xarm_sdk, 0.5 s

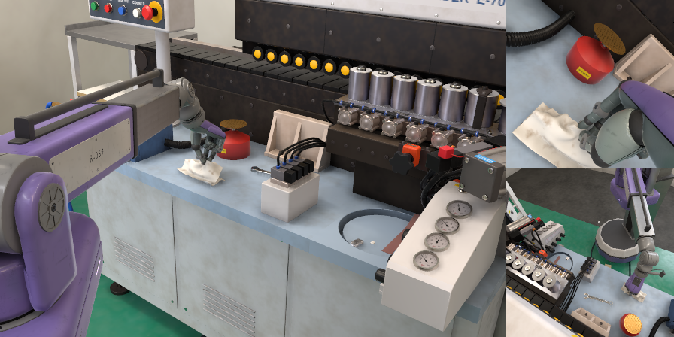R 329 767 80, -5 -4 -100, 76 65 -7, 0, tips 16 44 119, 24 57 122, 6 55 121, -8 29 65, -17 31 57. Camera 297 -590 669, 11 90 -41, 99 -11 2
arm.set_servo_cartesian([329.0, 766.8, 79.8, -176.2, 0.0, 130.7])
arm.set_gripper_position(0)
arm.move_thumb(16.3, 44.0, 119.0)
arm.move_index(23.9, 56.5, 121.6)
arm.move_middle(6.1, 54.8, 121.5)
arm.move_ring(-7.7, 28.5, 65.2)
arm.move_little(-17.0, 30.9, 57.0)

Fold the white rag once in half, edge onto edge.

arm.set_servo_cartesian([306.4, 746.7, 136.2, -179.2, 0.2, 128.1])
arm.move_thumb(17.2, 55.0, 114.9)
arm.move_index(21.9, 47.6, 118.6)
arm.move_middle(5.5, 47.9, 119.0)
arm.move_ring(-7.7, 28.2, 63.4)
arm.move_little(-16.3, 30.4, 58.1)
